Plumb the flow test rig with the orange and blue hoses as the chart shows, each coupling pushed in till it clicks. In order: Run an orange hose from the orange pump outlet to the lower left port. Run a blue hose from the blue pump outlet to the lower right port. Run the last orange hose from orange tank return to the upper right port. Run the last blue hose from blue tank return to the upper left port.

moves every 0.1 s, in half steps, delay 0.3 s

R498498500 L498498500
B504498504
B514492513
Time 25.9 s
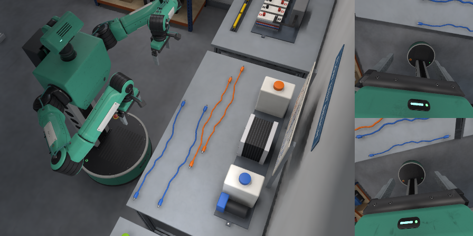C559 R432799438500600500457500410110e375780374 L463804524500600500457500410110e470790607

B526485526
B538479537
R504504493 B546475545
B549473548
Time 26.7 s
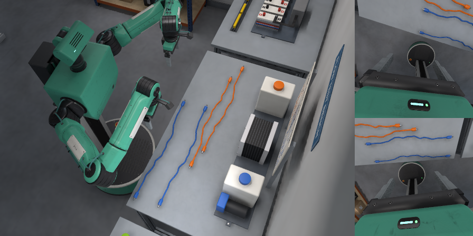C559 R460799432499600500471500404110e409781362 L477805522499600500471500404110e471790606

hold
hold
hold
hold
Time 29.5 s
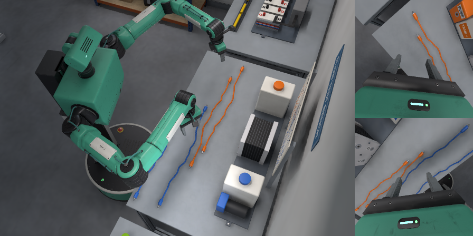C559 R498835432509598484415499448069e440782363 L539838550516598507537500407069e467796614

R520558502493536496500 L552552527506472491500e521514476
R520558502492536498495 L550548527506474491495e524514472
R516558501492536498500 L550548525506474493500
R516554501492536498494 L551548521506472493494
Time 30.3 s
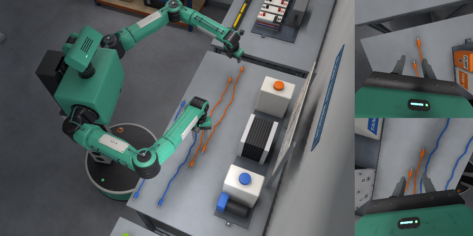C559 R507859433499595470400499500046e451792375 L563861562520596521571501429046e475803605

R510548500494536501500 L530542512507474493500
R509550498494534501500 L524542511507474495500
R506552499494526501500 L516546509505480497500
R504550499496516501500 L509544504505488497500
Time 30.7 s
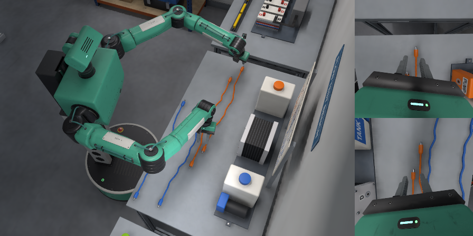C559 R510870433490593465404500526034e456797382 L571871566520594529583500444034e479808598

R500530500 L504528503
R498508500500502498503 L498508500500498498503
L496496499e506496489
R496498499500500500497 L496494497500500500495
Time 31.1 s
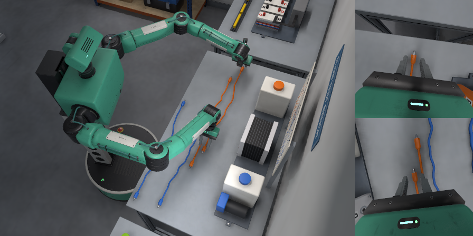C559 R512881433483592464409500542034e459805387 L575881568517592535589500455034e483814591

hold
hold
hold
hold
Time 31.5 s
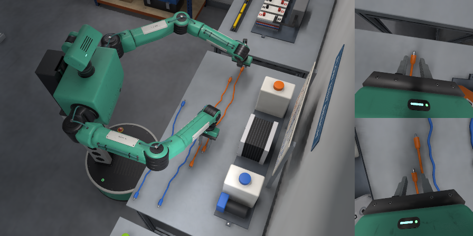C559 R512881434483592464410500543032e460804388 L575881568517592535590500456032e483812590

hold
hold
hold
R498498498 L496496499
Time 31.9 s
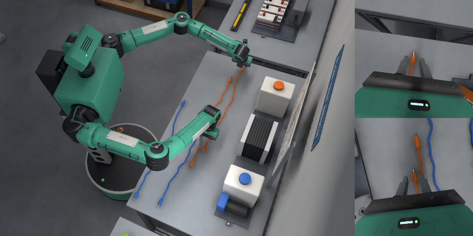C559 R512882434483592464410500543032e460805388 L575881568517592535590500456032e483813590

R496496497 L495494497
hold
R496498497
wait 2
R498516498500500500496 L498518500500498500500
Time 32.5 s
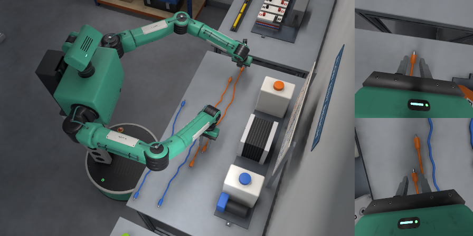C559 R512881433483592464410500543032e459804387 L575881568517592535590500456032e483812590

R498534498 L496536501
R498540498 L496544501500498500500
R498534500 L498538500500498498500
R496524499502500498500 L498526498
R496514499 L498514498
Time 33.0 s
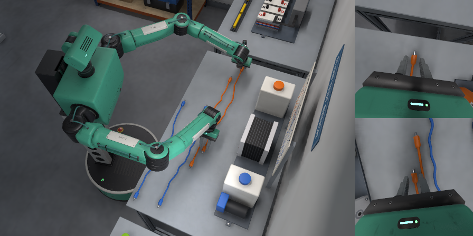C559 R512885433483592464410500543028e460807388 L575885568517592535590500457032e483815590

hold
R498500500
R498498500500500500472 L496498499500500500468
hold
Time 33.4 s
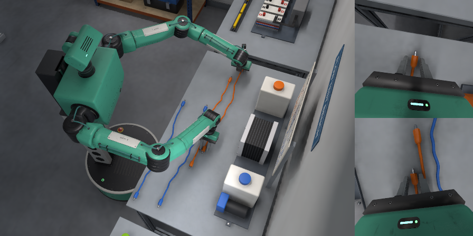C559 R512891433483592465410500543028e460810388 L575891568517592535590500457032e484818589

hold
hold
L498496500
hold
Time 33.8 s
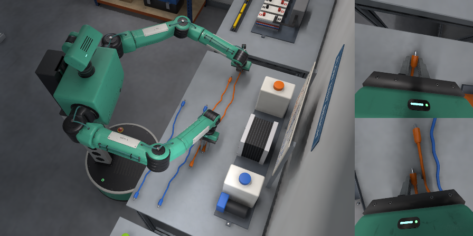C559 R512891433483592465410500543017e460810388 L575892568517592535590500457017e484818589

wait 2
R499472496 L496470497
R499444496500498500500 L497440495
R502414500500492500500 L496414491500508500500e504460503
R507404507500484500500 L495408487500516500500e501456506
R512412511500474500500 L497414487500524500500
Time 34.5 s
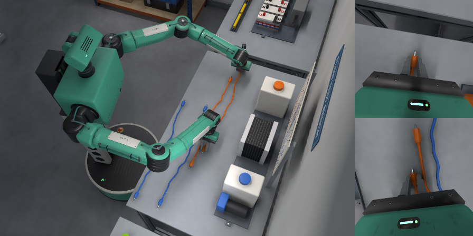C559 R512889433483592465410500543017e460809388 L575890568517592535590500457017e484817589

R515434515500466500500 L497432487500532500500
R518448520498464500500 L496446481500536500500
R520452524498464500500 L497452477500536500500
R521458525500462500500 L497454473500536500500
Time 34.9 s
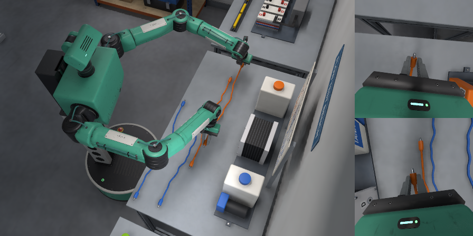C559 R514871434487592464405500532017e459799387 L575872566521592533585500448012e482808593

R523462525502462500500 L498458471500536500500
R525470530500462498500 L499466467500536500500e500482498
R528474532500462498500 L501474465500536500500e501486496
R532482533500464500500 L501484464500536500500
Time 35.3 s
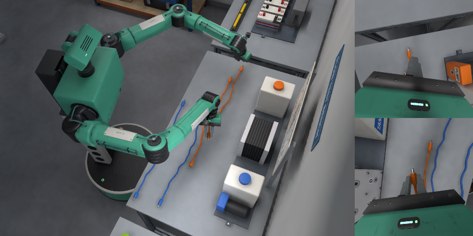C559 R519861439498592461400500505017e460793391 L575862562529592527569500427000e480805597

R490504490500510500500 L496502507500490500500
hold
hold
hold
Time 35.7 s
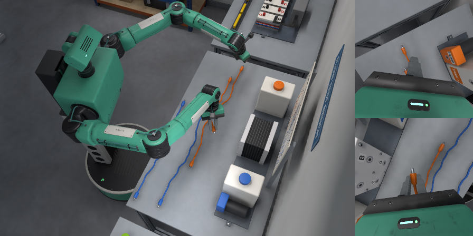C559 R525856446508592462402500478017e461790397 L575857555535592518547500412000e479802598

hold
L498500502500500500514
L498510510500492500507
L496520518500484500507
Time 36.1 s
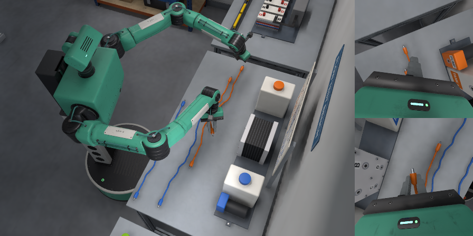C559 R522858443504592461401500488017e460791394 L575858558532592522556500417000e479802598

L497528524500474500500
L497532526500468500508
L497538526500464498500e515516478
L499540526502464498508e513514476
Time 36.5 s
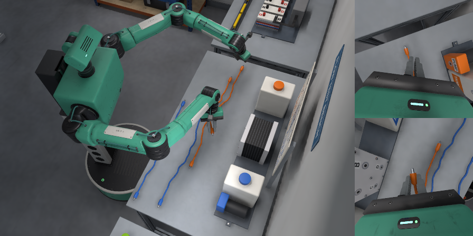C559 R522858443504592461401500488017e460791394 L575860560531592524561500421013e479804598

L500546522500464500500
L499550516500466500503
L496552509500474500500
L495544505500484500500
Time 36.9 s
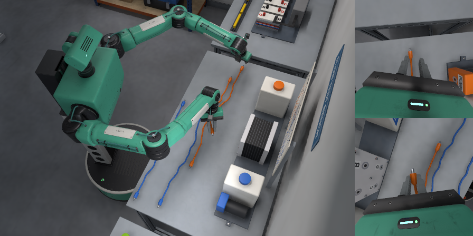C559 R522858443504592461401500489017e460791394 L575869566525592531579500438029e481806595

L496524501
L496506499
hold
hold
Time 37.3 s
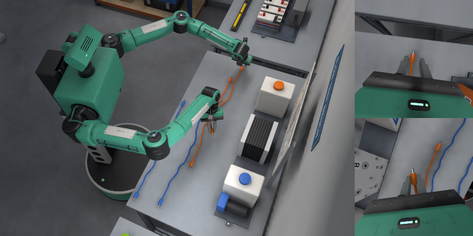C559 R522858443504592461401500489017e460791394 L575880568518592535589500455032e483812591

L498518500
L496536501500498498500
L496544501
L498536500
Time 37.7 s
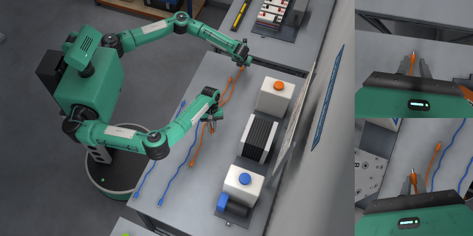C559 R522858443504592461401500489017e460791394 L575882569518592535589500455032e483813591

L498524500e510508482
L498514500e509504484
L498502500500500500500e507506487
hold
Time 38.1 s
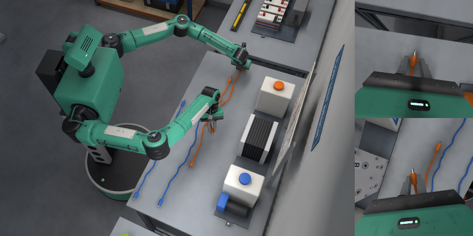C559 R522858443504592461401500489017e460791394 L575891569518592535590500456032e483817590

hold
L496498499500500500468
hold
hold
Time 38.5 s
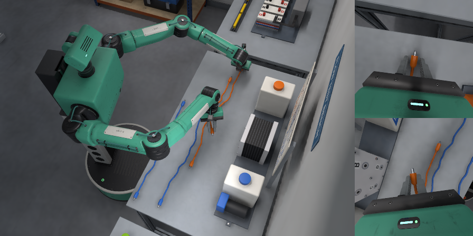C559 R522858443504592461401500489017e460791394 L575892569517592535590500456032e483817589

hold
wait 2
R498484500500496500500 L498468498
R498470502500490500500 L499438496500502500500
R501462504500480498500 L500408492500508500500
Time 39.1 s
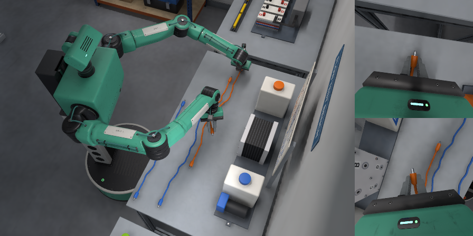C559 R522858443504592461401500489017e460791394 L575892569517592535590500456016e483817589

R503466507500472498500 L498398487500518500500
R508474510500470500500e498494500 L497408483500528500500e493458513
R510484512500472500500e501496506 L496430481502536500500
R511494515500476500500e502500509 L498442479502538500500
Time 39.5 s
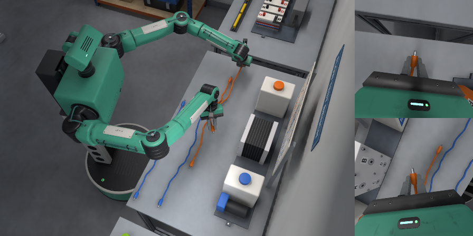C559 R523852444509592462402500478017e460788393 L575878568519592534588500452016e483813591

R513500515500476500500e504502511 L499448475500538500500
R515506517500476500500 L498452469500538500500
R517510518500476498500 L497462467500540500500
R521516519502476498500 L500470461500540500500
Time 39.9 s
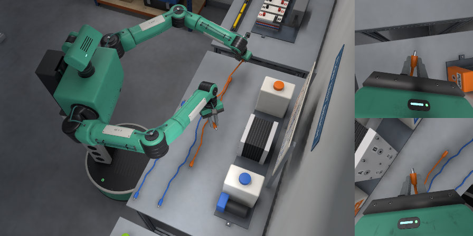C559 R526850447516592464409500460017e459787394 L575864564527592529573500431016e480805596

R527520518502476500500 L502480460500538500500
R529526518500478500500 L505488456500538500500
R529530520500476500500 L505496456500540500500
R526534522500476498500 L505504456500540500500e509502486
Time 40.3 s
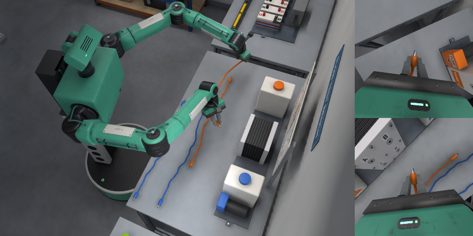C559 R531854452523592468418500442017e461789397 L576856556535592519547500412016e479802598

R528536522500476498500 L505512454498538500500
R529536520500476498500 L507516456498538500500
R531538517500476500500 L508524459500540500500
R530540512500476500500 L512530462500540500500
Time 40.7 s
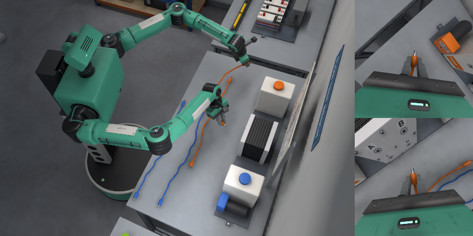C559 R538861456528592472430500429017e463794401 L577858547538592508520500402017e480803597

R531538510500476498500 L512536462500538500500
R531536506500476498500 L513538464500538500500
R530532502500478500500 L517542469500538500500
R535532501500478500500 L522546470500538498500
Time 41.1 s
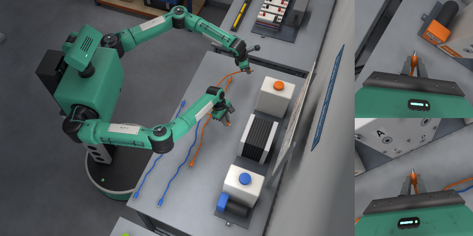C559 R544869459531592477441500419017e464799404 L580863540539592498494500400017e481806595

R539532498500480498500 L528552471500536498500e517532455
R539530490502486498500 L534552474500524500500
R536520483 L535542481500510500500
R521510488 L519524486
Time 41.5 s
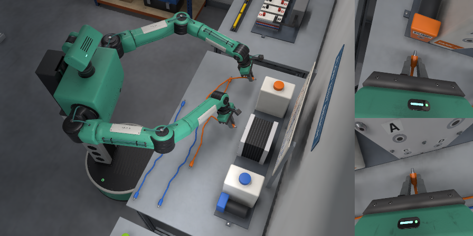C559 R553877460535592483457500410017e465806408 L585875532536592486464500407017e485814587

L505506495500500498500
hold
hold
hold
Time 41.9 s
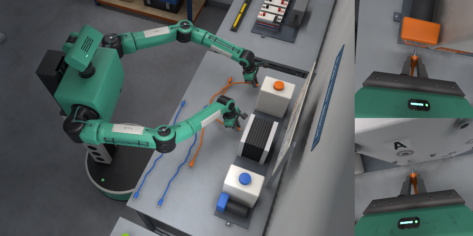C559 R558881458536592485459501409017e466810410 L591881529535592484460500408017e487817580

hold
hold
L496496497
hold
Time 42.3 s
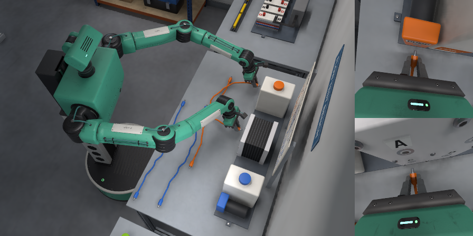C559 R558880458536592484459501409017e466810410 L591881530536592484460500408017e487817580

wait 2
R499498496 L498496498
R504500493 L501496496
R506502491 L503496495
R507500493 L506496493
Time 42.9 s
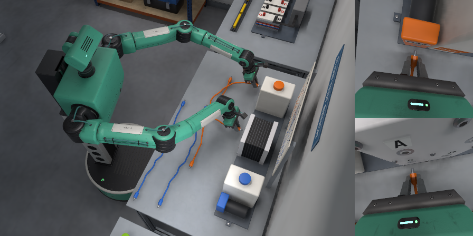C559 R558880458536592484459501409017e466810410 L591881529536592484460500408017e487817579

R507498493 L507496493
R509498494 L507496493
R510498492 L507496493
R507496493 L507496493
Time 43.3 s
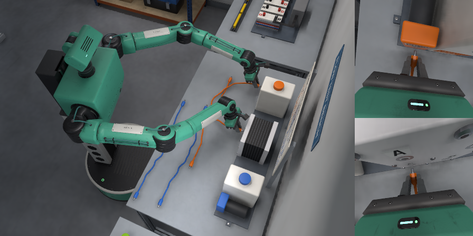C559 R560881457536592484459501409017e466811411 L593881528536592484460500408017e488818576

R507496495 L507498495
R507498495498500500500 L507498495
R507498493 L509498496
R509498494 L509496494
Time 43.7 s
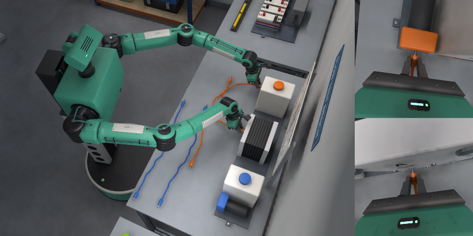C559 R562881456536592484459501409017e466811413 L594881527535592485460500408017e489818574

R512500492 L509496494
R512500492 L509496494
R514500493 L514496493
R518500491 L516496491
